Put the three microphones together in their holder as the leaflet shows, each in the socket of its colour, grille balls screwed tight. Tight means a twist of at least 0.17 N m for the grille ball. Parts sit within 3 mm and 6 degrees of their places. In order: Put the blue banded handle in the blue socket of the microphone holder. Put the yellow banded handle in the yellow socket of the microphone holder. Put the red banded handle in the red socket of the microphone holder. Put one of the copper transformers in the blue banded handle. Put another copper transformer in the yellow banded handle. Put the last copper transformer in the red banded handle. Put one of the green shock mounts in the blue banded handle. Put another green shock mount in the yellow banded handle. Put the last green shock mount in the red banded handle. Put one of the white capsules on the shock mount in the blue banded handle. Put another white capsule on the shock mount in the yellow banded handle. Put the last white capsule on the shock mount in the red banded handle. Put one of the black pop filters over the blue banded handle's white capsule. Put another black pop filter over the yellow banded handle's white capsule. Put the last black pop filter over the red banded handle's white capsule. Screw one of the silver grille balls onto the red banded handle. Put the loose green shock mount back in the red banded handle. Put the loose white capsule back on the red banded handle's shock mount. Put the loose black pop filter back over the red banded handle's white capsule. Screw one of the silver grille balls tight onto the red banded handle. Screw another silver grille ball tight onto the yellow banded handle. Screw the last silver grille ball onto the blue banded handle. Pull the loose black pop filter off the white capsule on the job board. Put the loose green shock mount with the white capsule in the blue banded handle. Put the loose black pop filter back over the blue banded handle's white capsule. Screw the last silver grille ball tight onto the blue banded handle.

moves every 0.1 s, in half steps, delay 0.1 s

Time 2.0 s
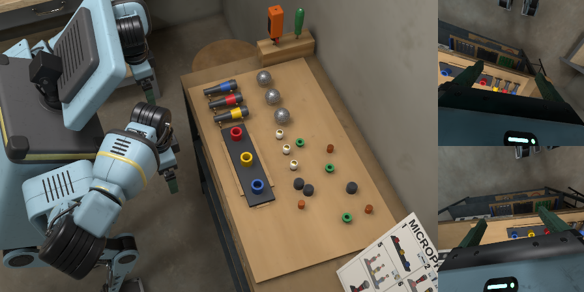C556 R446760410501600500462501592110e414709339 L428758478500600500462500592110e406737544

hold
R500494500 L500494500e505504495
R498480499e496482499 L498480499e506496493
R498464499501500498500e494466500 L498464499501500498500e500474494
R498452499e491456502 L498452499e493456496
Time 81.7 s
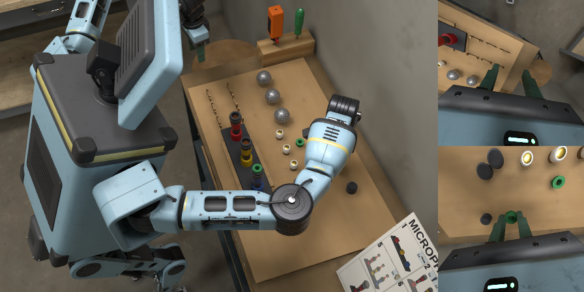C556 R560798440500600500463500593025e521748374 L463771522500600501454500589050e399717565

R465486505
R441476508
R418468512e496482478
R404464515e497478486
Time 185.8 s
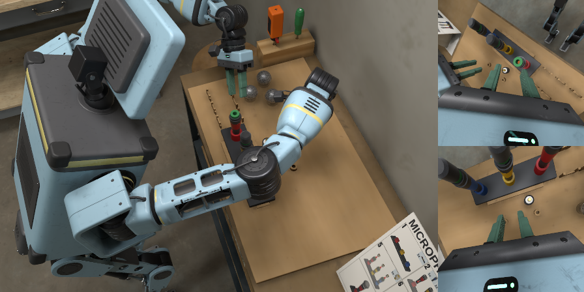C556 R526787452460592492482500598028e504738393 L493769479504576435439553559041e425732556

R499502502500500500496 L505476515463498499500
R492510514 L505474515463498499500
R482520531 L506474513462498498500e484538516
R472530548 L505474515462498498500e482540515
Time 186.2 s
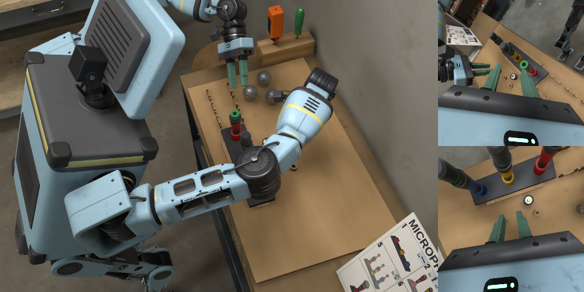C556 R525788454460592493482500598024e504739395 L494763482505555416439568541041e421742561

R467540557 L504474516462498498500e489544510
R468548544 L505476519462498498500
R474546524 L506472517462498498500
R483536509 L506472517462498498500
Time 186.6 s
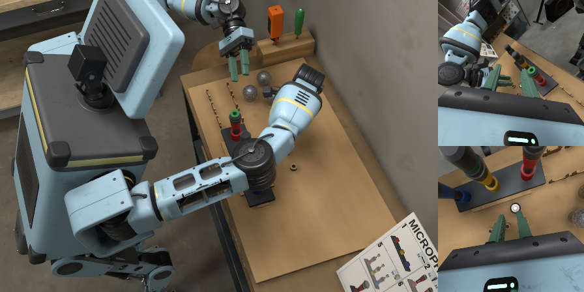C556 R518797464460591492482501598024e502744402 L496757486507528404439577518041e419751563

R492518502 L504474516463498499500
R496508500 L504478514470500499500
L505482512478500499500
L501490505487500499500
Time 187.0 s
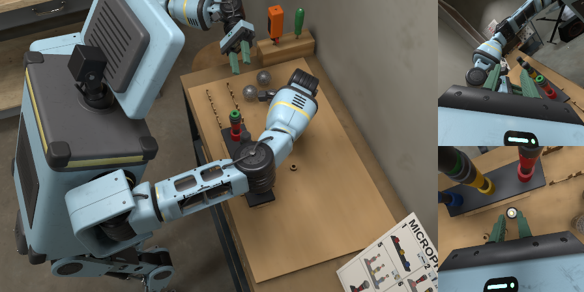C556 R516801465460592492482501598024e502745401 L497752489508504400440580498041e418759563

R501500498
L500500500
R500500500
R500502500
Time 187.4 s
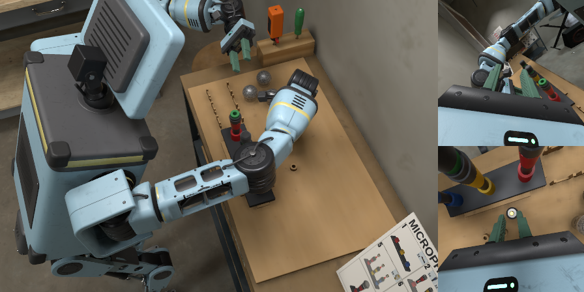C556 R516801465460592492482500598024e502745401 L497751490508500400440580495041e418760563

R492516498
R486528496e504504493
R490534497
R496528500
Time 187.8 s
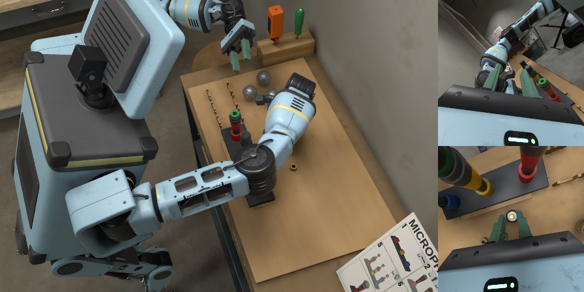C556 R514806464460592492482501598024e503746400 L497751490508500400440580495041e418760563

R498518499
hold
hold
R500500500500500500476
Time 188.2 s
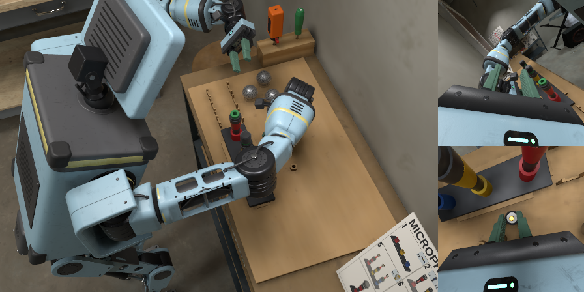C556 R514808464460592492482500598024e503748400 L497751490508500400440580495041e418760563

hold
hold
hold
R500498500
R500490500
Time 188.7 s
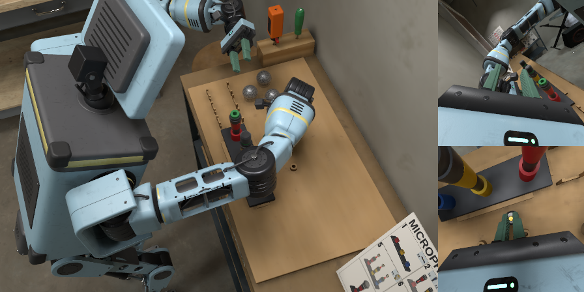C556 R514808464460591492482500598009e503748400 L497751490508500400440580495041e418760563

R500480500
R500476500
R499474502
R499466502
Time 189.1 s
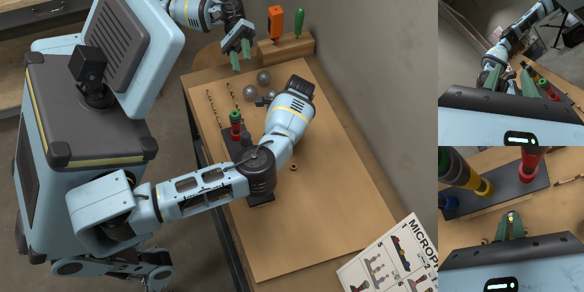C556 R514804464460592492482500598009e503745399 L497751490508500400440580495041e418760563

R500460500
R500468500
R500480500
hold
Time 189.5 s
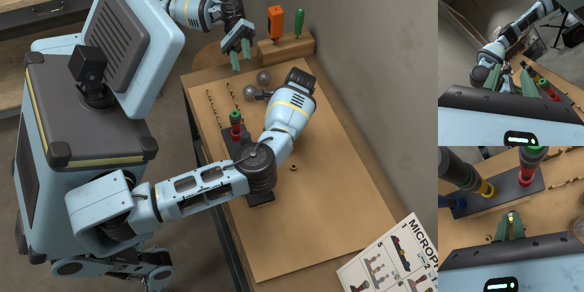C556 R514797464460592492482500598009e503742399 L497751490508500400440580495041e418760563

R500496500
hold
hold
hold
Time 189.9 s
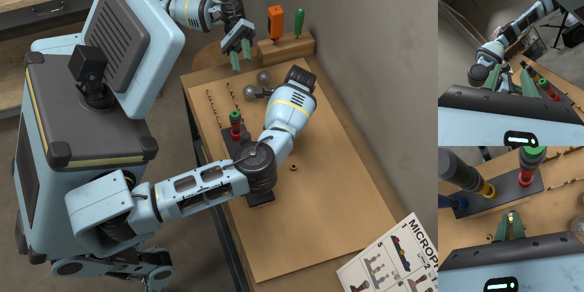C556 R514796464460592492482500598009e503742399 L497751490508500400440580495041e418760563

R503488502506496497500
R505474503515492495500
R506458506522488490500e506470466
R508452507526484487500
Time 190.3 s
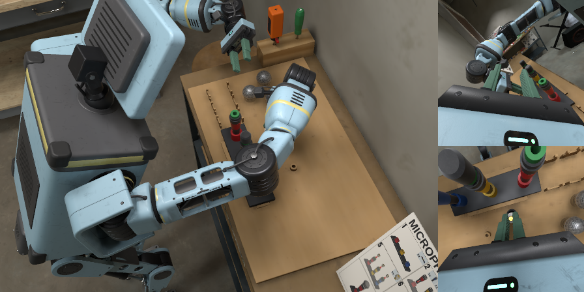C556 R515791465465594499476492597009e504739395 L497751490508500400440580495041e418760563

R506450506529482487500
R504454505529482487500
R501456505529484487500
R497460505529484487500
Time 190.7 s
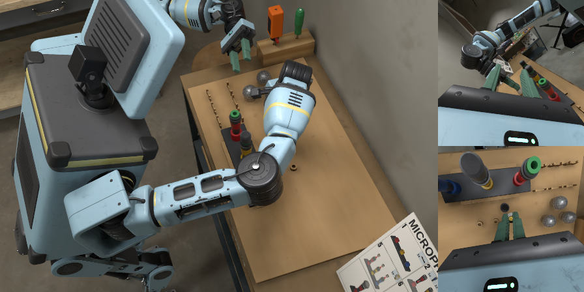C556 R516781466475595516462475589009e505734385 L497751490508500400440580495041e418760563

R495464504529482487500
R495466504529482487500
R494470503529484487500e501496454
R492470502529484487500 Le499494502
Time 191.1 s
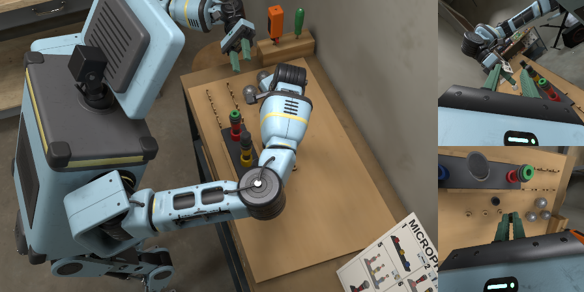C556 R515773467482592534448462576009e505733375 L497751490508500400440580495041e418760563

R489470503529482487500
R487470502529482487500
R487476502529484487500
R487476502529484487500
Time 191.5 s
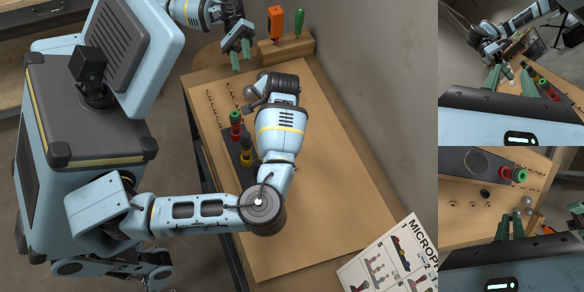C556 R512767467487585551434454559009e505735365 L497751490508500400440580495041e418759563

R486476501529482487500
R484476500529482487500
R484476500529484487500
R484476500529484487500
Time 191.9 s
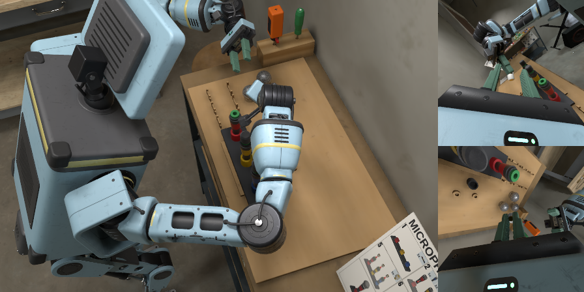C556 R509761467488574567422451540009e504740357 L497751490508500400440580495041e418759563

R482478499529482487500
R482478499529482487500
R481478501529484487500
R479478500529484487500e492522470 L500500496
